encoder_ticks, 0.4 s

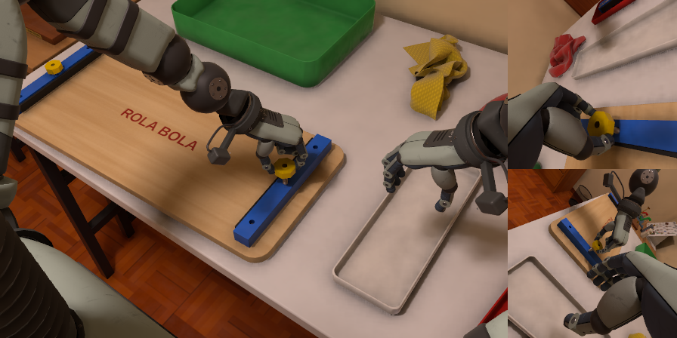R joints 140 28 27 97 0 -49 -86, 488 -121 923, 0 0 -100, -2 100 0, 53, tips 12 6 104, 18 72 105, 3 72 105, -10 72 102. L joints 143 12 13 117 -9 1 -44, 490 96 841, 2 -1 -100, -71 70 -2, 17, tips 12 -20 104, 12 -60 105, 5 -38 53, -9 -36 47. Torso joints 603. Base. Camera 39 -258 1485, 49 45 -75, 61 -79 -8
3646,2362,2352,3149,2051,1487,1065,53,12,6,104,18,72,105,3,72,105,-10,72,102,3672,2185,2195,3381,1948,2056,1551,17,12,-20,104,12,-60,105,5,-38,53,-9,-36,47,603,0,0,2048

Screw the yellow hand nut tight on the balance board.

3646,2362,2352,3149,2051,1487,1065,53,12,7,104,18,72,105,3,72,105,-10,73,102,3659,2186,2195,3382,1944,2069,1543,2,13,-34,100,14,-45,101,5,-38,53,-9,-36,47,603,0,0,2048
